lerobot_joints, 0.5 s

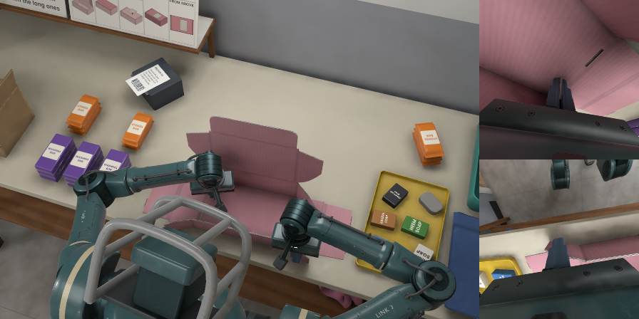R joints 84 47 -81 130 90 -99 80, 331 -158 55, 0 -5 -100, -5 100 -5, 0. L joints 66 29 -68 107 59 -106 92, 461 109 17, 22 9 -97, -39 92 0, 2. Torso joints 254. Base. Camera -224 -235 1305, 52 20 -83, 32 -95 -3
{"right_j1.pos": 84.4, "right_j2.pos": 46.6, "right_j3.pos": -81.2, "right_j4.pos": 130.0, "right_j5.pos": 89.8, "right_j6.pos": -99.1, "right_j7.pos": 80.5, "right_grip.pos": 0, "left_j1.pos": 66.4, "left_j2.pos": 28.5, "left_j3.pos": -67.8, "left_j4.pos": 107.4, "left_j5.pos": 58.5, "left_j6.pos": -106.4, "left_j7.pos": 91.6, "left_grip.pos": 2, "t1.pos": 254.2, "forward.pos": 0.0, "left.pos": 0.0, "turn_left.pos": 0.0}

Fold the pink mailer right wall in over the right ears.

{"right_j1.pos": 82.4, "right_j2.pos": 44.9, "right_j3.pos": -78.1, "right_j4.pos": 113.6, "right_j5.pos": 91.1, "right_j6.pos": -91.5, "right_j7.pos": 65.0, "right_grip.pos": 0, "left_j1.pos": 65.5, "left_j2.pos": 28.5, "left_j3.pos": -68.7, "left_j4.pos": 107.0, "left_j5.pos": 58.2, "left_j6.pos": -105.2, "left_j7.pos": 90.4, "left_grip.pos": 0, "t1.pos": 254.6, "forward.pos": 0.0, "left.pos": 0.0, "turn_left.pos": 0.0}
